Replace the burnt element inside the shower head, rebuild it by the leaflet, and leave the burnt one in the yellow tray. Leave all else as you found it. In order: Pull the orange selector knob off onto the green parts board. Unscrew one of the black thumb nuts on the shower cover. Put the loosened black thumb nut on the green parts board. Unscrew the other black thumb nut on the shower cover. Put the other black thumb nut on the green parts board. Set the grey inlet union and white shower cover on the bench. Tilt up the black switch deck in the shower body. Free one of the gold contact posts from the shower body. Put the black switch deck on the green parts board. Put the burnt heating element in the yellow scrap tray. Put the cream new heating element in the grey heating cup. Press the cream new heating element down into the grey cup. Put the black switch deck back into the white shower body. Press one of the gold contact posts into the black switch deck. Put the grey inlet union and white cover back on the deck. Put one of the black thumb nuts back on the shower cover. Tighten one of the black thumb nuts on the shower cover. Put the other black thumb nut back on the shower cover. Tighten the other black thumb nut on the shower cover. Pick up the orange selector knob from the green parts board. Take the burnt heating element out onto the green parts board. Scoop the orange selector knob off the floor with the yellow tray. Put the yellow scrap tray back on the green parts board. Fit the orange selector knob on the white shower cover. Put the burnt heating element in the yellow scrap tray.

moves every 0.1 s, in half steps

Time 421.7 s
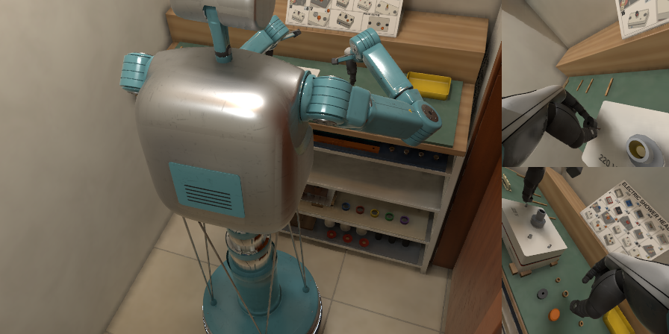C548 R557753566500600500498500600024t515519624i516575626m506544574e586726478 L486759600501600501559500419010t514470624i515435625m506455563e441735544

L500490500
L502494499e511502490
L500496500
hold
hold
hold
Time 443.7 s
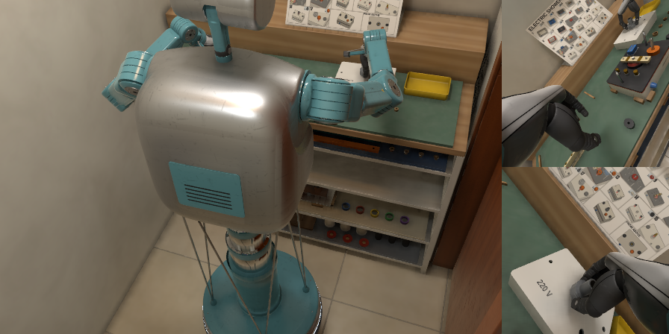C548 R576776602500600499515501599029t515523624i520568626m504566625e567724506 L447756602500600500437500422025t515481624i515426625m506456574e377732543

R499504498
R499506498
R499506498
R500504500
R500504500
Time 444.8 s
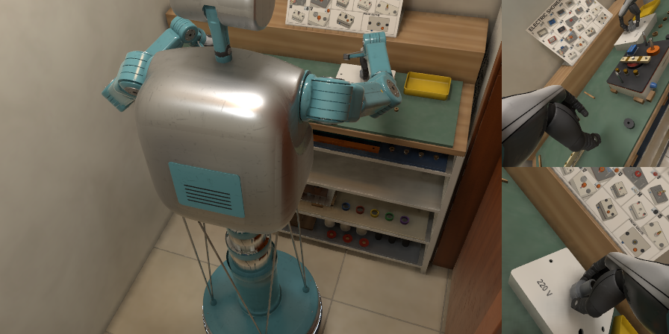C548 R576778602500600499515501599029t515523624i520568626m504566625e567725506 L447756602500600500437500422025t515481624i515426625m506456574e377732543

hold
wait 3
R500500500t501519495i500487496m500494498
Rt500502500i500499500m500499500
Rt500499500i500501500m500501500
Rt500499500i500502500m500502500
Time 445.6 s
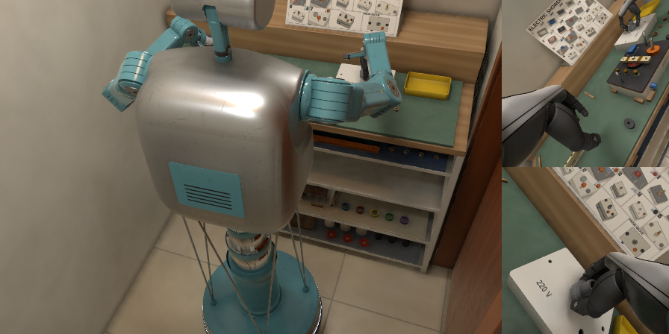C548 R576778602500600499515500599032t515521625i521570626m504567625e567725506 L447756602500600500437500422025t515481624i515426625m506456574e377732543

Rt500499500i500502500m500502500
Rt500498500i500502500m500503500
Rt500494500i500507500m500509500
Rt500489500i500512500m500513500
Rt500490500i500512500m500513500
hold
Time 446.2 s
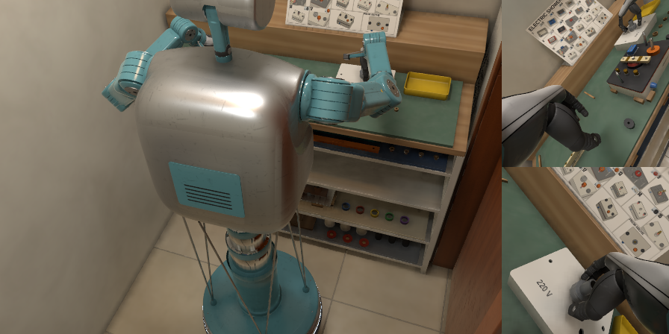C548 R576779602500600499515501599054t515512625i521581626m504580626e567725506 L447756602500600500437500422025t515481624i515426625m506456574e377732543

hold
hold
hold
hold
R498482501
R498460501
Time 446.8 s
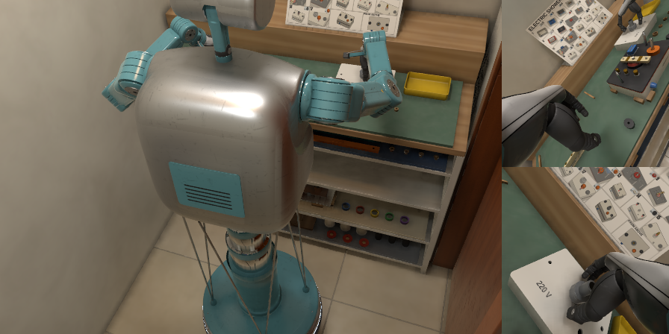C548 R576776602500600499515501599060t515509624i521584626m504584625e567725506 L447756602500600500437500422025t515481624i515426625m506456574e377732543

R501434502
R501422502500498500500
R490432494500488500500
R476452482498478501500
R466466474498472501500
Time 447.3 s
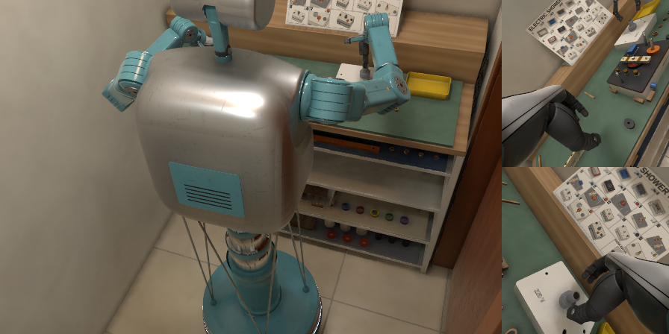C548 R573760600500600499505501600060t515509624i521584626m504584625e571722505 L447756602500600500437500422025t515481624i515426625m506456574e377732543

R463474473501470502500
R459482475501470502500
R458488476498470501500
R454492473498468501500
R453496471500468500500
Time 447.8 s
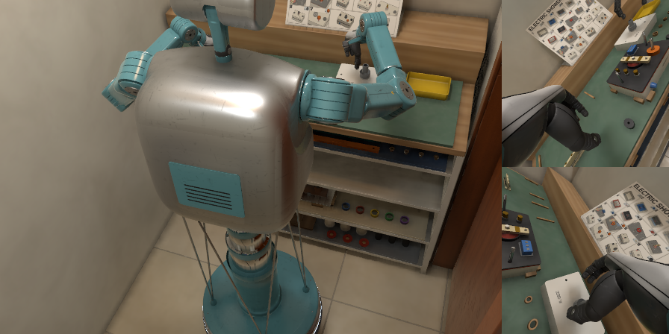C548 R562756593500600500477500597060t515509624i521584626m504584625e575723501 L447756602500600500437500422025t515481624i515426625m506456574e377732543

R455498470500470500500
R459500473499470503500
R465500477499474503500
R474502481498480501500
R483502488
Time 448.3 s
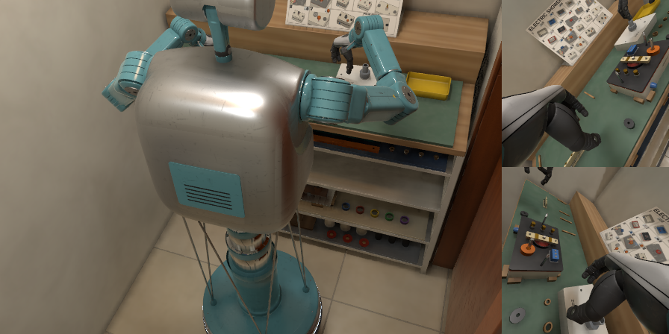C548 R552756587500600499456501590060t515509624i521584626m504584625e576725498 L447756602500600500437500422025t515481624i515426625m506456574e377732543

R494500496
R500500500500500500500
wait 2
R500498500 L500498500
Re505500502 Le499504503
Re508506503 Le499510507
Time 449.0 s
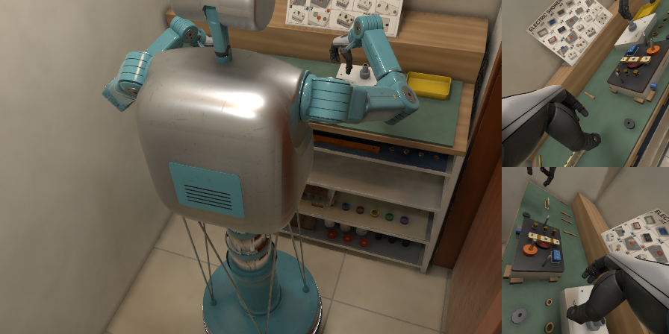C548 R552756587500600499456501590060t515509624i521584626m504584625e576725498 L447755602500600500437500422025t515481624i515426625m506456574e377732543

Re509514505 Le501516511
R500498500e508520507 L500498500e500518513
R500496500e509522509 Le501522517
Re510526511 Le502526519
Re512528512 Le503528521
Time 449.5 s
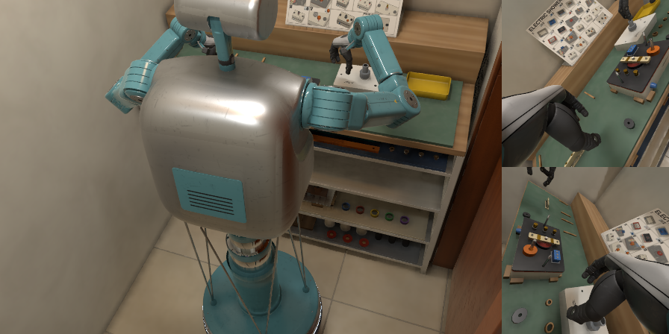C548 R552756587500600499456501590060t515509624i521584626m504584625e578730499 L447755602500600500437500422025t515481624i515426625m506456574e377737546

Re513528514 Le502528523
Re511530515 Le503528525
Re509530515 Le506530526
Re510530517 Le506530526
Re510528517 Le506528526
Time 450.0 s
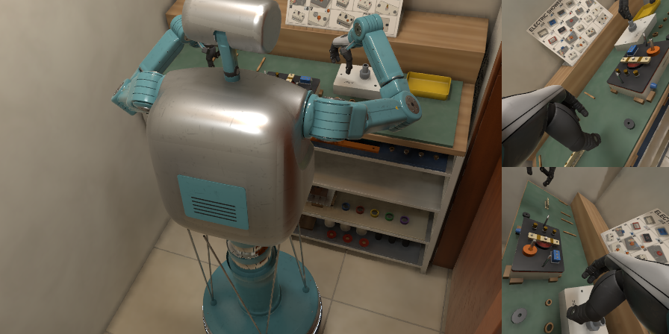C548 R552756587500600499456501590060t515509624i521584626m504584625e581738503 L447755602500600500437500422025t515481624i515426625m506456574e378745553

R500500500e509526515 Le505524524
R500500500e509520514 L500500500e506520522
R500502500e507518510 L500502500e506518517
Re504514509 Le504514514
R500502500
